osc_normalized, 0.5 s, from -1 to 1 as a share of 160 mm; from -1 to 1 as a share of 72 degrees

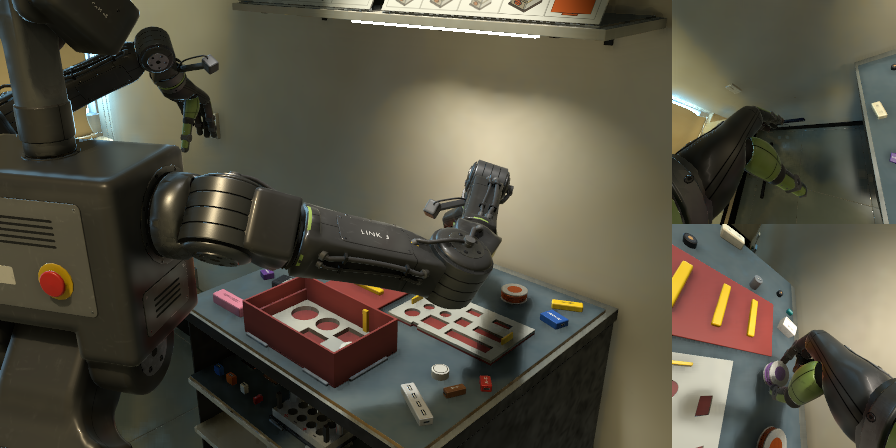R 577 -467 68, 11 -15 -98, 83 56 0, 23, tips 15 19 125, 16 70 125, 6 44 70, -10 40 62, -21 39 56. L 567 87 281, 0 0 -100, -100 0 0, 96, tips 15 12 123, 21 -106 124, 4 -106 125, -13 -107 122, -28 -104 102. Base. Camera -637 -565 640, 89 26 -38, 28 -96 -2

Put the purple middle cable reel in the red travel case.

[-0.637, 0.566, 0.203, -0.005, -0.001, 0.241, 0.83, 0.000, 0.000, 0.000, 0.000, 0.000, 0.000, 0.000, 0.001, -0.027, 0.001, 0.005, -0.026, -0.006, 0.006, -0.016, 0.000, 0.000, 0.000, 0.000, 0.000, 0.000, -1.00, 0.000, 0.000, 0.000, 0.000, 0.000, 0.000, 0.000, 0.000, 0.000, 0.000, 0.000, 0.000, 0.000, 0.000, 0.000, 0.000, 0.000, 0.000]
